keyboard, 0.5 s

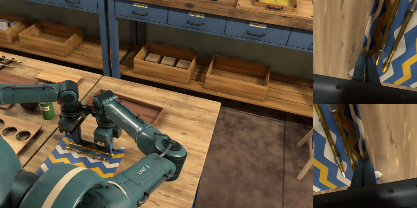R -133 803 731, 0 100 0, 32 0 95, 2. L -254 803 773, 1 100 0, -32 0 -95, 4. Base. Camera 816, 2 63 77, 100 -4 0

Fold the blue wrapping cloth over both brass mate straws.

R> a1 s1 L> a1 s1 x4
